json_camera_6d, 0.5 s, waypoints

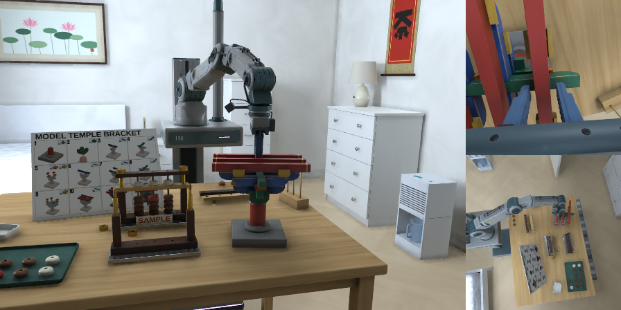R 75 5 1135, -2 98 20, -1 -20 98, 33. Base. Camera 1217, 1 -98 -20
{"arm": {"position": [0.075, 0.005, 1.135], "rotation": [-1.000, -0.013, -0.010, -0.007, -0.203, 0.979], "gripper": 0.033}, "base": [0.000, 0.000, 0.000]}

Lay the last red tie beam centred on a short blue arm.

{"arm": {"position": [0.073, -0.044, 1.132], "rotation": [-1.000, -0.013, -0.009, -0.007, -0.203, 0.979], "gripper": 0.033}, "base": [0.000, 0.000, 0.000]}
